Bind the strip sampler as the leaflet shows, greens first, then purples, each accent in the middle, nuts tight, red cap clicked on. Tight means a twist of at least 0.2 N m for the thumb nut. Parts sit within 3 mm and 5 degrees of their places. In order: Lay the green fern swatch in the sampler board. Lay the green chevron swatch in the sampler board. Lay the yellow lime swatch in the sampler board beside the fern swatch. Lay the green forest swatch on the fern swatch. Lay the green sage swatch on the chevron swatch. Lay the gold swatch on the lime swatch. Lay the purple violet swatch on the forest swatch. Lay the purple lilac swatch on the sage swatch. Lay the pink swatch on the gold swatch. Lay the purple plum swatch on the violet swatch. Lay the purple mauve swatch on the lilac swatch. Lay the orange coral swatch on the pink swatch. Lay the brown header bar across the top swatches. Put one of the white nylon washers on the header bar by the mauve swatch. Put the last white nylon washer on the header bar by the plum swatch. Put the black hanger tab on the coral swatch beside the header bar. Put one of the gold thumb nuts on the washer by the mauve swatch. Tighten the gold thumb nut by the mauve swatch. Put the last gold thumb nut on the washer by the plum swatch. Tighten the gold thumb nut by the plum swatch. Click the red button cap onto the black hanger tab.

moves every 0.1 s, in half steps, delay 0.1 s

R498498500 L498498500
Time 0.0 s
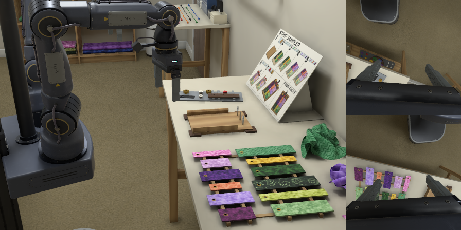C526 R494628550500600500458500591110e420564526 L438630712500600500458500591110e371565673

B503498499
B512492495
R500500498 B523484490
B534475485
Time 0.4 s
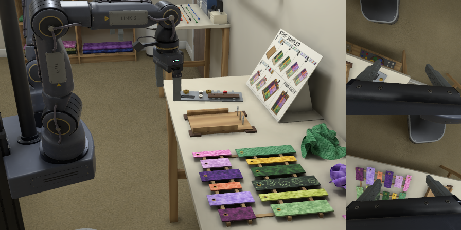C526 R500628547500600500460500592110e425564524 L447630710500600500460500592110e377565672

B542469481
B549464478
R500500498 B553462477
B554462477
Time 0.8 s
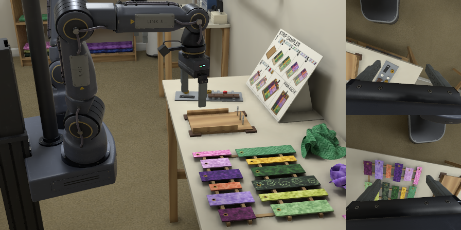C526 R519628536500600500465500594110e443564517 L474630702500600500465500594110e405565667

B551463478
B545467480
B537473483
B527482488
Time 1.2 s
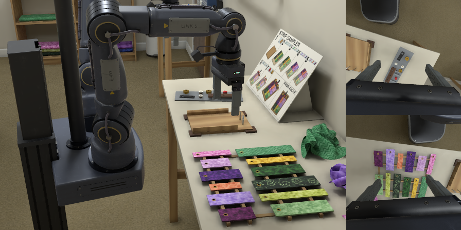C526 R539629522499600500470500596110e461564508 L504630691499600500470500595110e431565661

B516489493
L494500503
hold
hold
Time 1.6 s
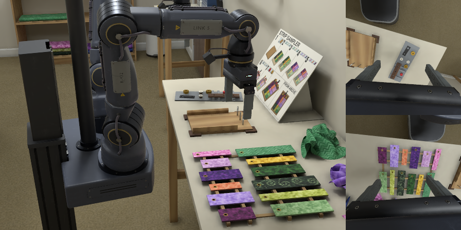C526 R542628520500600500472500596110e465564507 L509630689500600500471500596110e437565659

hold
hold
hold
hold
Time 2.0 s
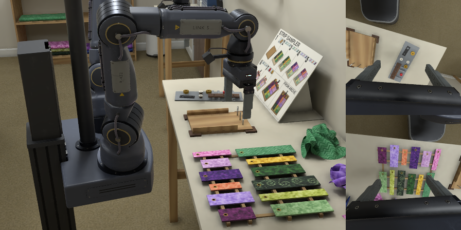C526 R542628520500600500472500596110e465564506 L509630689500600500471500596110e437565659

R504514500500502500460
R514532501500504500460
R526558501500506500460
R534576503500506500500
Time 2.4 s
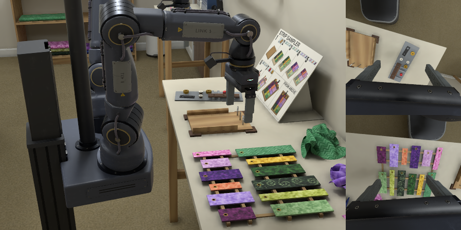C526 R545635520500600500474500597099e469565506 L509630689500600500471500596110e437565659

R544598502500508500461
R553614503500510498500
R555622505500512498500
R555622505500512498500
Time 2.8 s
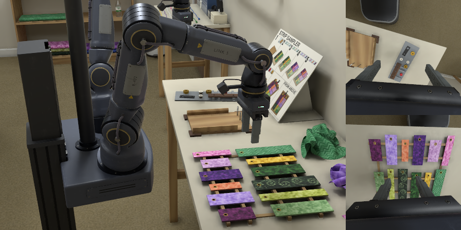C526 R557661521499600500482500598060e485569504 L509630689500600500471500596110e437565659

R551614503500512498500
R545602504500510498500
R532586503500506498500
R522570502502504498500
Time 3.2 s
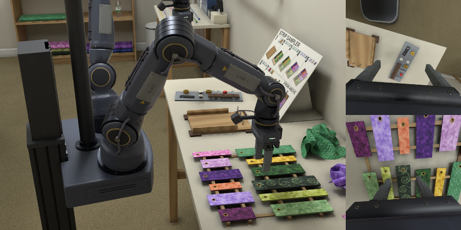C526 R566681522499600500487500599060e503577504 L509630689500600500471500596110e437565659

R510548499
R502534500
R498516500
hold
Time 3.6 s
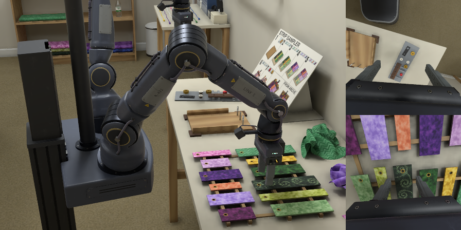C526 R566687522500600501488499599060e507580504 L509630689500600500471500596110e437565659

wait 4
R498496500
hold
hold
hold
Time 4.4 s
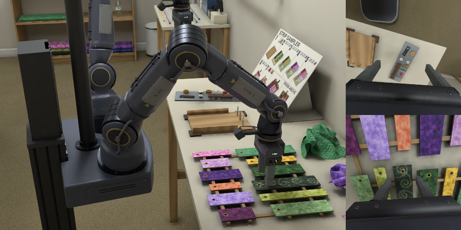C526 R566687522500600500488500599060e507580504 L509630689500600500471500596110e437565659

R498514498
R500526498
R500530500
R500524500
R498514500
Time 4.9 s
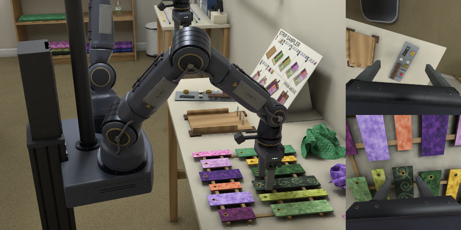C526 R567692522500600500488500599060e510582504 L509630689500600500471500596110e437565659

hold
hold
R498498500500500500486
hold
hold
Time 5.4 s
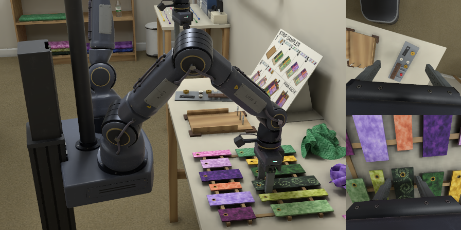C526 R567693522500600500488500599060e511582504 L509630689500600500471500596110e437565659

hold
hold
hold
R498496500
R498488500500500500495
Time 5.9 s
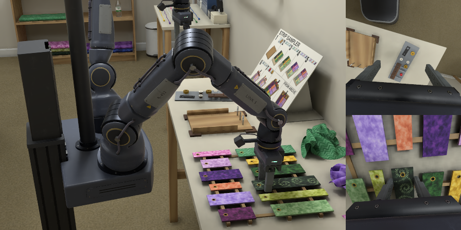C526 R567693522500600500488500599050e511582504 L509630689500600500471500596110e437565659

R498476500
R498460500
R498450500
R498448500
